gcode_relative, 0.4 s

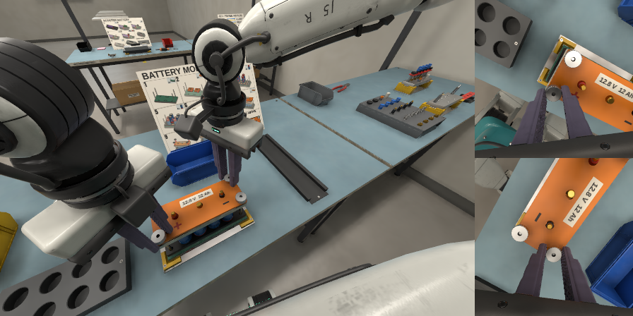R 382 -69 120, 0 0 -100, 80 61 0, 24. L 286 87 120, 0 -1 -100, 74 -67 0, 25. Base. Camera 147 -23 426, 68 -20 -71, -28 -96 0

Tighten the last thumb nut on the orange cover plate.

T1 G91 G1 X-1.0 Y-1.3 Z-0.1 A0.2 B-0.1 C-48.3 S12.4
T2 G91 G1 X-0.3 Y0.6 Z0.7 A0.2 B-0.2 C-48.5 S12.5
